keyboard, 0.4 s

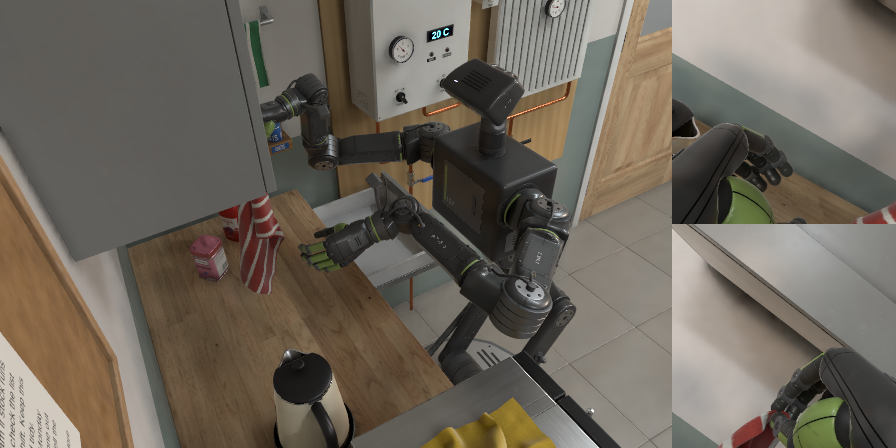R -271 602 1040, -55 74 -38, -61 -67 -42, 0, tips 16 46 121, 20 59 125, 4 56 123, -12 53 122, -28 55 109. L -124 753 882, -76 42 50, 55 0 83, 39, tips 14 -20 124, 21 -74 125, 4 -74 125, -13 -74 122, -28 -77 109. Base. Camera 2002, -6 62 78, 100 9 0

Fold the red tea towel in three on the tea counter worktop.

-
